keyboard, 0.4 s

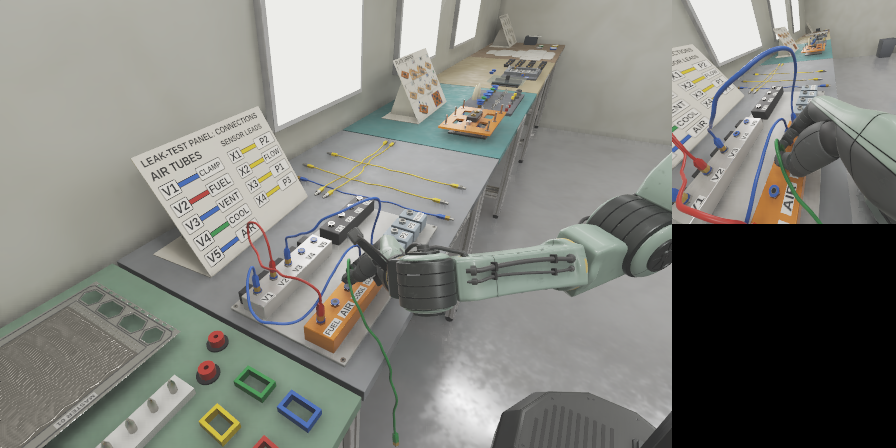R 23 472 550, -60 71 36, 52 0 86, 0, tips 18 44 148, 21 69 150, 8 54 76, -13 52 67. Base. Camera 1410, -1 55 84, 100 2 0

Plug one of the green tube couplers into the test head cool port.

> a1 s2 i8 l1
